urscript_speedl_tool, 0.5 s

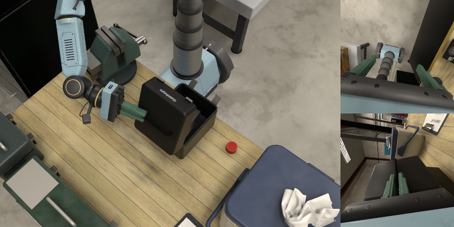R -94 893 484, 91 11 -40, -23 94 -26, 10. L 302 807 954, 0 100 0, -65 0 -76, 110. Camera 1123, -1 88 48, 100 1 0

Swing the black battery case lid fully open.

speedl(in_tool([0.017, 0.015, -0.005, 0.06, 0.00, 0.19]), a=5) # right
rq_move(241) # right
speedl(in_tool([0.000, 0.000, 0.000, 0.00, 0.00, 0.00]), a=5) # left
rq_move(0) # left
